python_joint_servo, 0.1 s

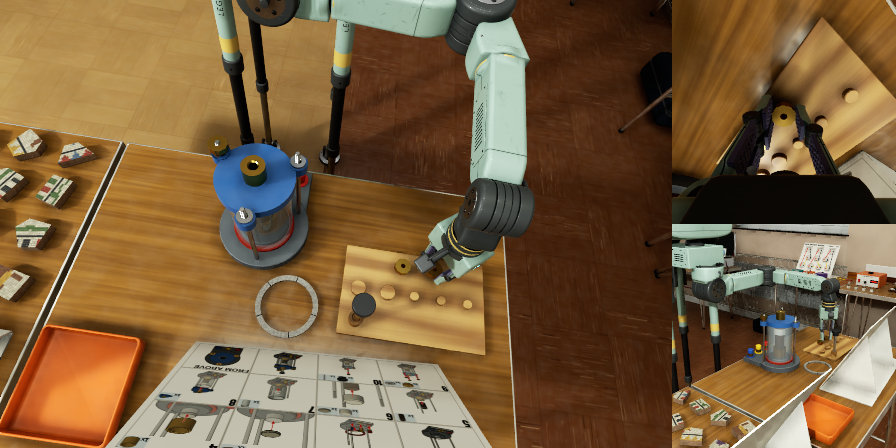R joints -88 93 91 94 87 89 50, 638 355 795, 0 0 -100, 83 56 0, 27. Torso joints 612. Base. Camera 883 134 1457, -43 4 -90, -8 99 8
arm.servo_j([-1.531, 1.616, 1.586, 1.637, 1.526, 1.549, 0.866])
arm.gripper.move(0.027)
torso.move(0.612)
base.move(0.000, 0.000, 0.000)

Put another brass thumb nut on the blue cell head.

arm.servo_j([-1.531, 1.648, 1.561, 1.633, 1.493, 1.572, 0.693])
arm.gripper.move(0.018)
